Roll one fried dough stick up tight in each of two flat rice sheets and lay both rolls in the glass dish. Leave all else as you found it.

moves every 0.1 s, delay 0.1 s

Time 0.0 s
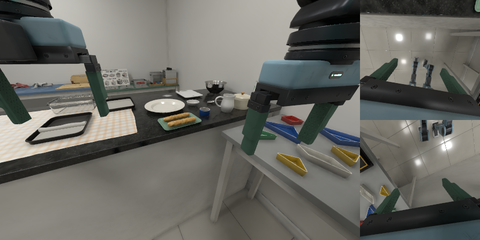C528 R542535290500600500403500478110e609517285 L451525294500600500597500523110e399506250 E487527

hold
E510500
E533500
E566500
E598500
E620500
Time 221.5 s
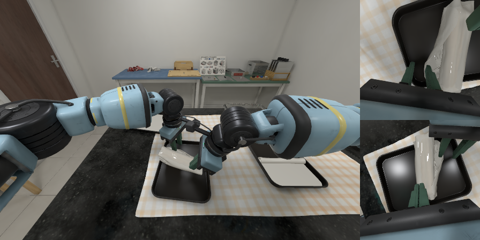C536 R510593309460590515521493598001e606534282 L497600337509599504446509416028e426540294 E500535

hold
hold
R500503500
R500504500
hold
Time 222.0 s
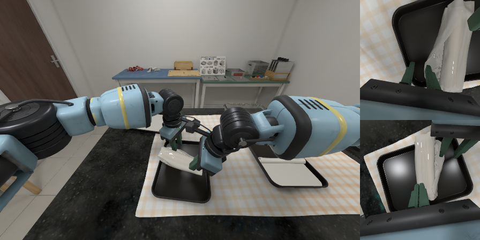C536 R510593308460590515521493598000e606534282 L496600337509600504446508416028e426540294 E500535

hold
hold
R501499502499500499520
R500495503
R499493503
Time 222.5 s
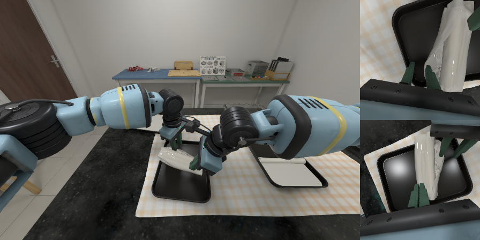C536 R510593308460591514521494598009e606534282 L496600337509600504446508416028e426540294 E500535

R499492502500500500527
R499493503500501502500
R498496504500503503500
R497498506500504504500
R495499508500504504500
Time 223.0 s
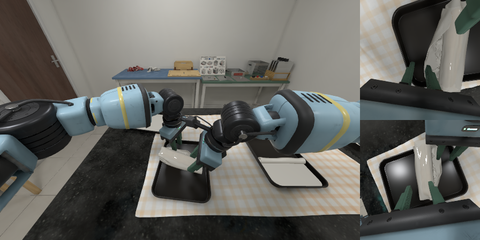C536 R509590310458590515523494597043e606533282 L496600337509600504446508416028e426540294 E500535

R494499510499504505500
R492499510499504505500
R491499510500504505500
R491498509500504505500
R493498507500504505500
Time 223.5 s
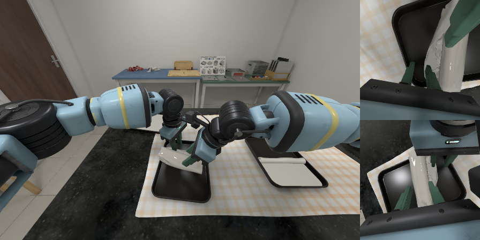C536 R505589315452586518531497595043e605535283 L496600337509600504446508416028e426540294 E500535

R496500506500504505500
R498504504500503504500
R499508501
R499511500
R499513501
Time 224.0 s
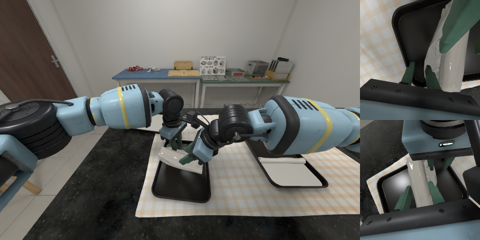C536 R503591317447582520536500593043e606538283 L496600337509600504446508416028e426540294 E500535

R500513501
R501511500
R501509500e500501500
R501508500
hold
